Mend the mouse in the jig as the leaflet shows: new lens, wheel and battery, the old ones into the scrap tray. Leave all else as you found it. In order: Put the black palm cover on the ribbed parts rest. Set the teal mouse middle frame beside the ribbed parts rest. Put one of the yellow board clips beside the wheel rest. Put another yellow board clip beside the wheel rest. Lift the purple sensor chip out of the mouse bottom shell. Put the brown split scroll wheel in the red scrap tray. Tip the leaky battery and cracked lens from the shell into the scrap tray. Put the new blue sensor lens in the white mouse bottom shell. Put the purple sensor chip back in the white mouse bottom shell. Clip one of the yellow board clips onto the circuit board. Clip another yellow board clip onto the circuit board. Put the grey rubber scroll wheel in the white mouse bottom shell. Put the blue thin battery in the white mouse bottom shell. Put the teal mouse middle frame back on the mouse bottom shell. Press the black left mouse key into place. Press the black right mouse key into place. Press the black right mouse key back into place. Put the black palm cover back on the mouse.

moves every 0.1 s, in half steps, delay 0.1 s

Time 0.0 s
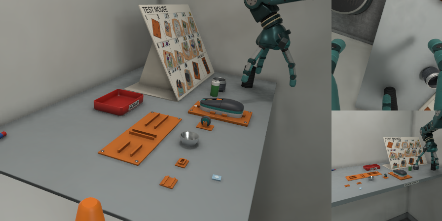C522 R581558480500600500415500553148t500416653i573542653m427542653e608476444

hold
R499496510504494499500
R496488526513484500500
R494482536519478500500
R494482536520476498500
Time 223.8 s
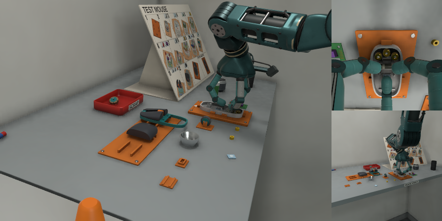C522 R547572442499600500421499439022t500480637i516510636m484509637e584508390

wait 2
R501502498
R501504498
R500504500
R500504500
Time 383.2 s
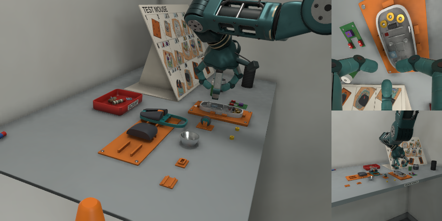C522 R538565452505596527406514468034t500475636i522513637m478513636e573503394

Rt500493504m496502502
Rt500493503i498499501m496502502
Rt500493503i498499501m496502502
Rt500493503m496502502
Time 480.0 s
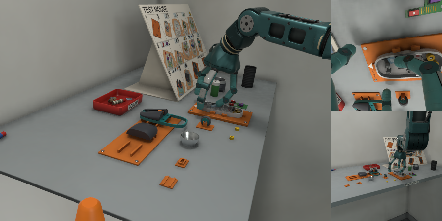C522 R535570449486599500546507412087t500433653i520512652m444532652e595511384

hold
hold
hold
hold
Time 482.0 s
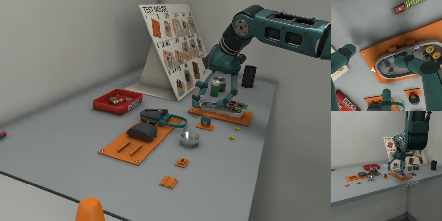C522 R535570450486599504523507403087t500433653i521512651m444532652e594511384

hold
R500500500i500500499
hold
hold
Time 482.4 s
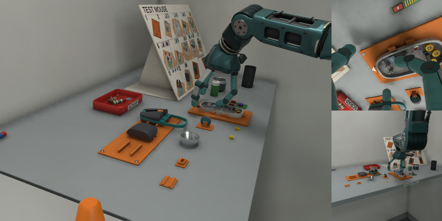C522 R535570449486599504522507403087t500433653i521512651m444532652e594511384

hold
hold
R500500500500506500500
R500500500500510500500
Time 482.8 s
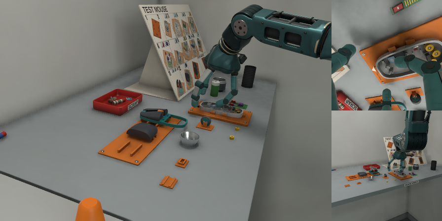C522 R535570449486599504521507402087t500433653i521512650m444532652e594511383

R500500500500510500500
R502500501500512500500
R500500500500512500500
R500500500500512500500
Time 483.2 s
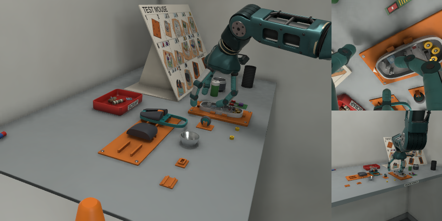C522 R535570450486599505512507401087t500433653i521512650m444532652e593510384

R500500500500510500500
R500500500500510500500
R500500500501512498500
R500500500500512500500
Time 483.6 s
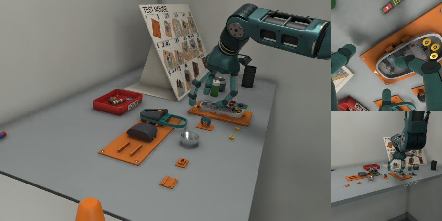C522 R535570450487599506504507400087t500433653i521512650m444532652e592510384

R500500500500506500500
hold
hold
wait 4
R500498500500496500500
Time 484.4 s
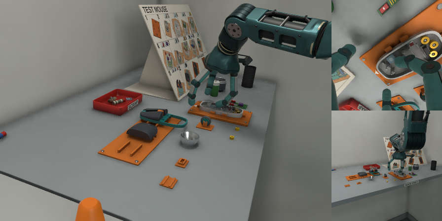C522 R535570450487599507500507400087t500433653i521512650m444532652e592510384

R501498498500490500500
R499500497500488500500
R499500497500488500500
R499500497500488500500
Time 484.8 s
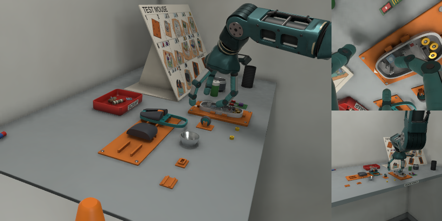C522 R535570449487599506506507400087t500433653i521512650m444532652e592510384

R501500498500488500500
R499500497500488500500
R501498496500488500500
R501500496500488500500
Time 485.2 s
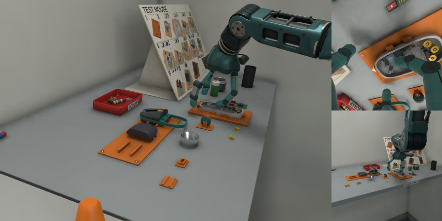C522 R535570449487599505515507401087t500433653i521512650m444532652e593511383

R499500497500488500500
R499500497500488500500
R499500497499488502500
R501500498
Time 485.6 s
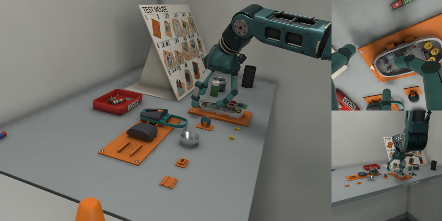C522 R535570448486599504524507403087t500433653i521512650m444532652e594511383

R500498500500498500500
hold
R500500500
hold
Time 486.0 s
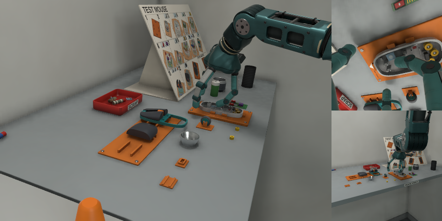C522 R535570448486599503527507404087t500433653i521512650m444532652e594511383

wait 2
R501494498t500502499
R501486496
R502482494t500501500
R502484494
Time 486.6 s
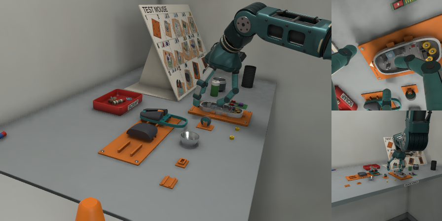C522 R535568447486599503527507404086t500435652i521512650m444532652e595511382

R499486491499506497500
R498486487497512495500
R499486485497518495500
R497488482497520495500
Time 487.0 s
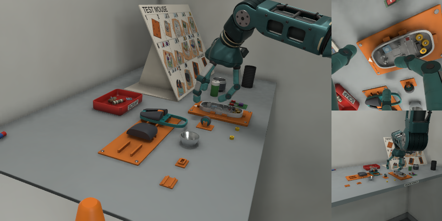C522 R535565445488599503521505402086t500435653i521512650m444532652e595511382

R498490480497520495500
R499494478497520495500
R497498476497522495500
R498500474497522495500
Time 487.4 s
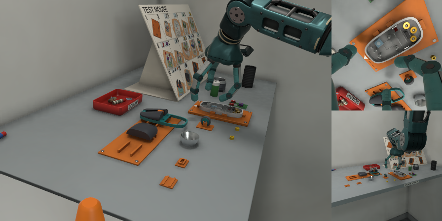C522 R535563441492600503506503400086t500435653i521512650m444532652e593511381

R499504472496520494500
R497506472496520494500
R497508472496520494500
R498510474497520495500
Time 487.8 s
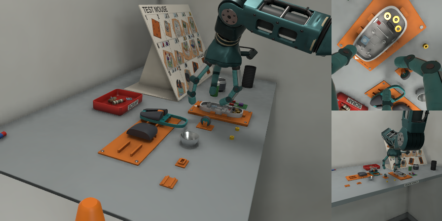C522 R534564434496600501490501401086t500435653i521512650m444532652e591510381

R497512476497516495500
R497512478497512495500
R500508487499506497500
hold
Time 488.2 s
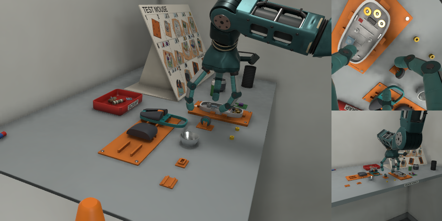C522 R534567429500600500479500402086t500435653i521512650m444532652e589510381

hold
hold
Rt500491500i492496501m518489500
Rm515491502
Rt500491500i494496502m512493503
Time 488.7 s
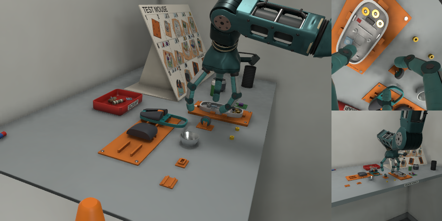C522 R534567429499600500479500402084t500433653i520511651m447531652e589510381

Rt500495499m510494502
Rt500497500m511493501
Rm513493500
Rm513493500
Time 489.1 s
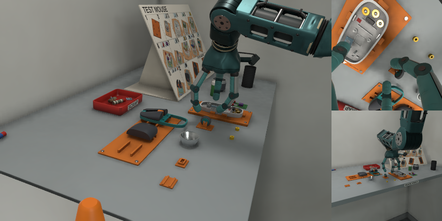C522 R534567429499600500479500402073t500423652i514508653m463521655e589510381

Rm513493499
Rm513493498
Rm512493498
hold
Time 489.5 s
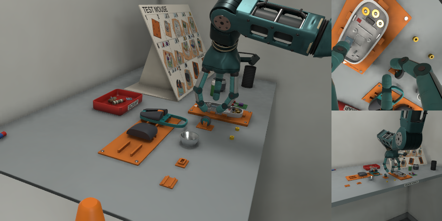C522 R534567429499600500479500402062t500423653i514508653m478512654e589510381

hold
hold
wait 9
R499502502
R501504504
